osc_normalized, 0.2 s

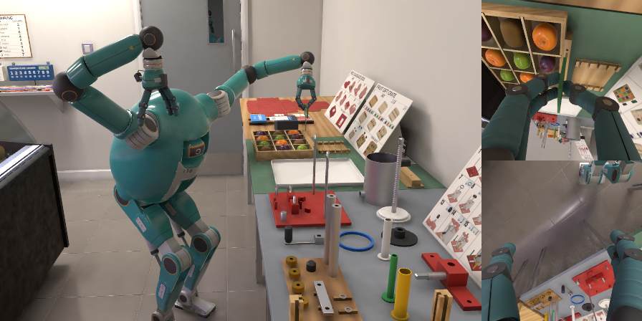R 288 -350 307, 0 0 -100, 0 100 0, 126, tips 0 -75 146, 12 74 147, -12 74 147. L 378 562 168, 18 -41 -90, 81 58 -10, 0, tips 0 7 144, 12 -8 146, -12 -9 146. Base. Camera 1233 -1346 629, -51 79 -33, 84 54 -2

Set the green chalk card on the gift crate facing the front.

[0.000, 0.000, 0.000, 0.000, 0.000, 0.000, -1.00, 0.000, 0.000, 0.000, 0.000, 0.000, 0.000, 0.000, 0.000, 0.000, 0.000, -0.002, -0.042, 0.000, 0.000, 0.000, 1.00, 0.000, 0.000, 0.000, 0.000, 0.000, 0.000, 0.000, 0.000, 0.000, 0.000, 0.000, 0.000]
